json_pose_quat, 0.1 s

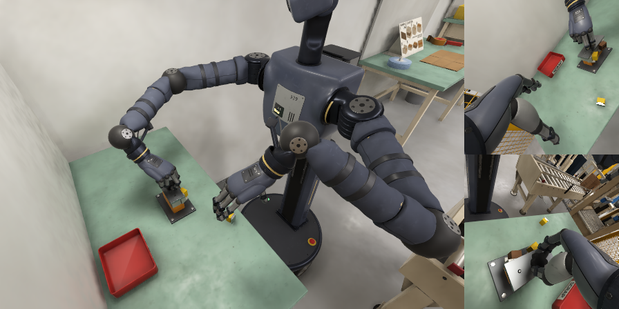R 564 -95 119, 0 0 -100, -59 80 0, 21, tips 17 29 124, 25 64 125, 6 67 125, -10 43 56, -22 41 51. L 473 202 262, 0 0 -100, -91 42 0, 96, tips 15 12 123, 21 -106 124, 4 -106 125, -13 -107 122, -28 -104 102. Base. Camera 688 466 737, -43 -60 -68, -81 59 -1
{"right": {"position": [0.564, -0.095, 0.119], "rotation": [0.000, -0.312, 0.950, -0.002], "gripper": 0.021, "thumb": [0.017, 0.029, 0.124], "index": [0.025, 0.064, 0.125], "middle": [0.006, 0.067, 0.125], "ring": [-0.010, 0.043, 0.056], "little": [-0.022, 0.041, 0.051]}, "left": {"position": [0.473, 0.202, 0.262], "rotation": [0.000, 0.539, -0.842, 0.002], "gripper": 0.096, "thumb": [0.015, 0.012, 0.123], "index": [0.021, -0.106, 0.124], "middle": [0.004, -0.106, 0.125], "ring": [-0.013, -0.107, 0.122], "little": [-0.028, -0.104, 0.102]}, "base": [0.000, 0.000, 0.000]}

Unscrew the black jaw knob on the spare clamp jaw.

{"right": {"position": [0.564, -0.093, 0.120], "rotation": [-0.001, -0.311, 0.950, -0.001], "gripper": 0.006, "thumb": [0.017, 0.047, 0.118], "index": [0.022, 0.054, 0.122], "middle": [0.006, 0.060, 0.122], "ring": [-0.010, 0.044, 0.056], "little": [-0.021, 0.041, 0.051]}, "base": [0.000, 0.000, 0.001]}
